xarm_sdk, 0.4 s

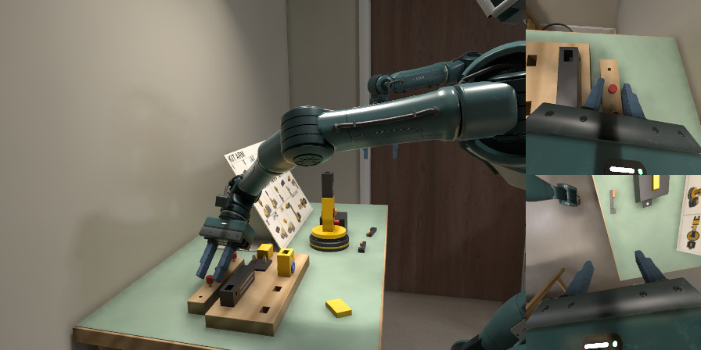R 432 -269 981, 0 0 -100, 95 31 0, 74. L 566 361 813, -5 70 -71, 100 6 0, 33. Base. Camera 3 922 1164, 58 -79 -18, -81 -58 -5
right.set_servo_cartesian([431.6, -269.3, 981.1, 179.9, 0.1, 107.8])
right.set_gripper_position(570)
left.set_servo_cartesian([565.8, 360.8, 813.2, -179.6, -44.9, 93.2])
left.set_gripper_position(252)
base.move(0.0, 0.0, 0.0)

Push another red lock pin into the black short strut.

left.set_servo_cartesian([565.8, 360.8, 814.1, -179.4, -44.6, 93.0])
left.set_gripper_position(0)
base.move(0.1, 0.0, 0.0)
